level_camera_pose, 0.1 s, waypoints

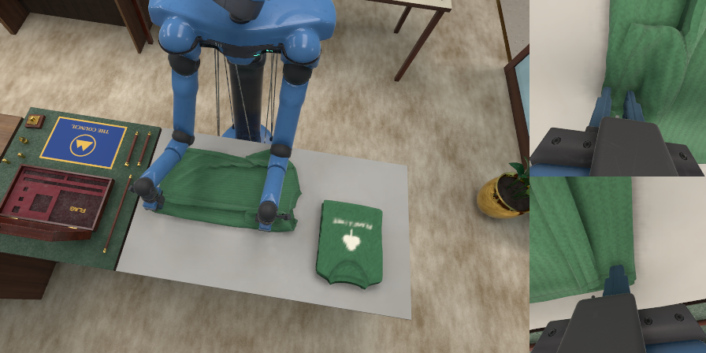R -425 1373 415, 0 100 -5, -16 -5 -99, 0. L 59 1376 334, 0 100 0, 15 0 99, 22. Base. Camera 1396, 4 92 38, 100 -4 0
R394843354500600495484495401000 L515844334500600500515500599022 B500500500

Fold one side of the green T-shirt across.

L515844334500600500515500599007 B500499500
